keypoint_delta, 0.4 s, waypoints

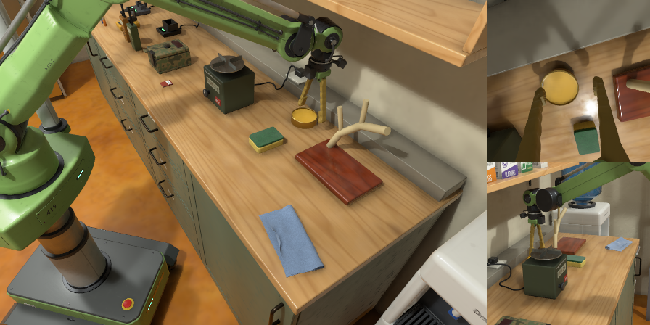R 226 630 882, 0 100 0, 48 -1 -88, 96. Camera 685, 0 70 71, 100 0 0

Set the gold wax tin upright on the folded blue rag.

R480517517499501501499501501
